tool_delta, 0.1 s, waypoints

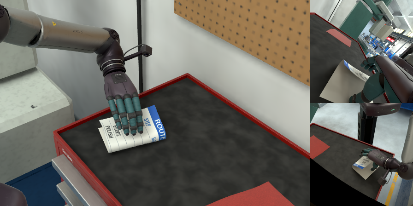R -47 683 813, 15 90 -42, 28 -44 -85, 85, tips 15 -4 124, 21 97 125, 4 96 125, -13 97 122, -28 96 106. Camera 720, 1 60 80, 100 -1 0

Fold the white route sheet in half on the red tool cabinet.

R499502501495500500511t501489498i500503500m500503500r500503500l500503498
